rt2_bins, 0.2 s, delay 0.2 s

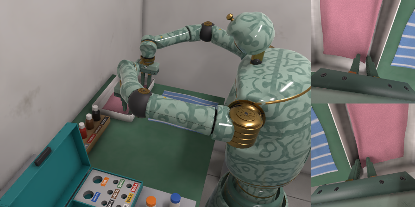R 623 -176 28, 1 8 -100, 99 10 2, 18. L 607 39 26, 4 -7 -100, -100 -9 -4, 18. Base. Camera 93 1004 869, 30 -75 -60, -91 -40 5

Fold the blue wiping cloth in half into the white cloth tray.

0 128 128 152 128 128 128 213 128 128 152 128 128 128 213 128 128 128
